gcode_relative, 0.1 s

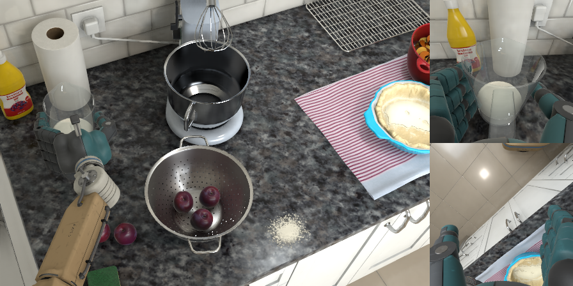R 662 -240 198, 0 0 -100, 0 100 0, 156, tips 0 -96 181, 43 93 184, 14 93 184, -14 93 184, -43 93 184. L 585 717 92, 70 62 -36, 67 -75 1, 102, tips 0 65 180, 43 -63 184, 14 -63 184, -14 -63 184, -43 -63 184. Camera -59 210 1136, 56 13 -81, 32 -95 7

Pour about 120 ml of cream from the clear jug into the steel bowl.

T2 G91 G1 X2.9 Y-7.7 Z11.2 A-0.1 B1.0 C-2.1 S86.8
T2 M100 (index) 0.0 1.5 0.0
T2 M100 (middle) 0.0 1.4 0.0
T2 M100 (ring) 0.0 1.5 0.0
T2 M100 (little) 0.0 1.5 0.0
